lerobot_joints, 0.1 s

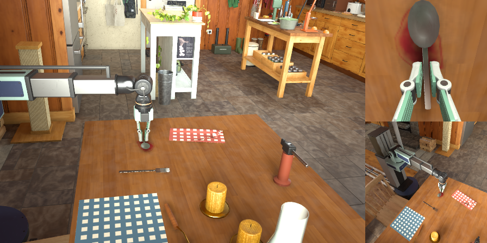R joints 9 92 130 134 0 -92 79, 764 -118 785, 0 0 -100, -100 -3 0, 11. Torso joints 495. Base. Camera 644 -1291 1418, 21 88 -43, 98 -21 5
{"j1.pos": 9.4, "j2.pos": 92.2, "j3.pos": 130.4, "j4.pos": 134.3, "j5.pos": 0.1, "j6.pos": -92.5, "j7.pos": 79.1, "grip.pos": 11, "t1.pos": 494.6, "forward.pos": 0.0, "left.pos": 0.0, "turn_left.pos": 0.0}

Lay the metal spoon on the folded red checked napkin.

{"j1.pos": 9.1, "j2.pos": 94.3, "j3.pos": 134.5, "j4.pos": 138.4, "j5.pos": 0.1, "j6.pos": -94.6, "j7.pos": 74.4, "grip.pos": 0, "t1.pos": 494.7, "forward.pos": -0.1, "left.pos": 0.0, "turn_left.pos": 0.0}
